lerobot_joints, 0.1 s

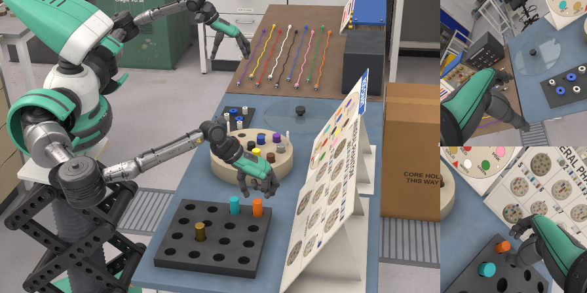R joints 94 52 -78 90 71 -66 28, 626 -223 90, 0 0 -100, 98 20 0, 37, tips 15 21 124, 24 73 125, 7 73 125, -10 40 66, -22 39 59. L joints 100 100 -68 116 85 -78 25, 429 444 182, 0 0 -100, -99 -13 0, 96, tips 15 12 123, 21 -106 124, 4 -106 125, -13 -107 122, -28 -104 102. Torso joints 230. Base. Camera 849 -1540 1039, -20 83 -52, 98 20 -5
{"right_j1.pos": 94.2, "right_j2.pos": 52.2, "right_j3.pos": -77.8, "right_j4.pos": 90.4, "right_j5.pos": 70.9, "right_j6.pos": -66.0, "right_j7.pos": 28.3, "right_grip.pos": 38, "right_thumb_x.pos": 14.7, "right_thumb_y.pos": 21.1, "right_thumb_z.pos": 124.4, "right_index_x.pos": 23.8, "right_index_y.pos": 73.0, "right_index_z.pos": 125.5, "right_middle_x.pos": 6.7, "right_middle_y.pos": 72.6, "right_middle_z.pos": 125.5, "right_ring_x.pos": -9.8, "right_ring_y.pos": 40.5, "right_ring_z.pos": 66.1, "right_little_x.pos": -21.6, "right_little_y.pos": 39.1, "right_little_z.pos": 59.2, "left_j1.pos": 99.8, "left_j2.pos": 99.9, "left_j3.pos": -67.9, "left_j4.pos": 116.2, "left_j5.pos": 85.3, "left_j6.pos": -77.8, "left_j7.pos": 24.6, "left_grip.pos": 100, "left_thumb_x.pos": 15.0, "left_thumb_y.pos": 12.0, "left_thumb_z.pos": 123.1, "left_index_x.pos": 21.1, "left_index_y.pos": -105.7, "left_index_z.pos": 124.2, "left_middle_x.pos": 4.0, "left_middle_y.pos": -106.2, "left_middle_z.pos": 125.3, "left_ring_x.pos": -12.5, "left_ring_y.pos": -106.9, "left_ring_z.pos": 121.5, "left_little_x.pos": -28.1, "left_little_y.pos": -104.4, "left_little_z.pos": 102.2, "t1.pos": 230.5, "forward.pos": 0.0, "left.pos": 0.0, "turn_left.pos": 0.0}

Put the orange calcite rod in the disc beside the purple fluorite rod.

{"right_j1.pos": 93.9, "right_j2.pos": 52.2, "right_j3.pos": -77.9, "right_j4.pos": 90.5, "right_j5.pos": 70.5, "right_j6.pos": -65.8, "right_j7.pos": 28.7, "right_grip.pos": 39, "right_thumb_x.pos": 14.9, "right_thumb_y.pos": 21.1, "right_thumb_z.pos": 124.4, "right_index_x.pos": 23.8, "right_index_y.pos": 72.3, "right_index_z.pos": 125.4, "right_middle_x.pos": 6.7, "right_middle_y.pos": 72.2, "right_middle_z.pos": 125.4, "right_ring_x.pos": -9.8, "right_ring_y.pos": 40.5, "right_ring_z.pos": 65.8, "right_little_x.pos": -21.5, "right_little_y.pos": 39.1, "right_little_z.pos": 59.2, "left_j1.pos": 99.8, "left_j2.pos": 99.9, "left_j3.pos": -67.8, "left_j4.pos": 116.3, "left_j5.pos": 85.3, "left_j6.pos": -77.8, "left_j7.pos": 24.7, "left_grip.pos": 100, "left_thumb_x.pos": 15.0, "left_thumb_y.pos": 12.0, "left_thumb_z.pos": 123.1, "left_index_x.pos": 21.1, "left_index_y.pos": -105.7, "left_index_z.pos": 124.2, "left_middle_x.pos": 4.0, "left_middle_y.pos": -106.2, "left_middle_z.pos": 125.3, "left_ring_x.pos": -12.5, "left_ring_y.pos": -106.9, "left_ring_z.pos": 121.5, "left_little_x.pos": -28.2, "left_little_y.pos": -104.4, "left_little_z.pos": 102.2, "t1.pos": 230.5, "forward.pos": 0.1, "left.pos": 0.1, "turn_left.pos": 0.0}
